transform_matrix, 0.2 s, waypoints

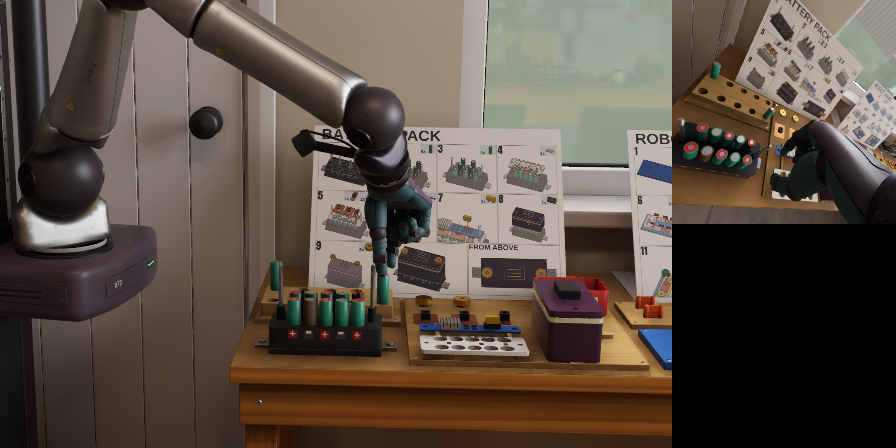R 536 -9 124, 1 0 -100, 14 99 0, 16, tips 15 25 124, 16 69 125, 6 43 74, -10 40 66, -21 39 59. Base. Camera 734 -1326 475, -20 96 -22, 98 20 1
matrix: -0.989 0.144 0.010 0.536 0.144 0.990 -0.004 -0.009 -0.010 -0.002 -1.000 0.124; gripper: 0.016; thumb: 0.015 0.025 0.124; index: 0.016 0.069 0.125; middle: 0.006 0.043 0.074; ring: -0.010 0.040 0.066; little: -0.021 0.039 0.059
base: 0.000 0.000 0.000

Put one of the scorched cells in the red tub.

matrix: -0.932 0.362 0.002 0.445 0.362 0.932 -0.005 -0.014 -0.003 -0.004 -1.000 0.117; gripper: 0.003; thumb: 0.016 0.032 0.123; index: 0.016 0.062 0.124; middle: 0.006 0.043 0.073
